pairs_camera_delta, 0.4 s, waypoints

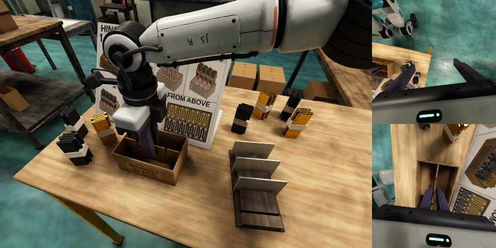R -87 66 444, 0 71 70, 31 -67 68, 14. L -477 -29 254, 0 71 71, -100 4 -4, 128. Base. Head -3 45. Camera 415, 0 -71 -71

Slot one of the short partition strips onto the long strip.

R: position x=+2 y=-45 z=-45 grip=+11 | L: position x=+0 y=+0 z=+0 | base forward=+0 left=+0 turn_left=+0.0 | head pan=+0.2 tilt=+0.0
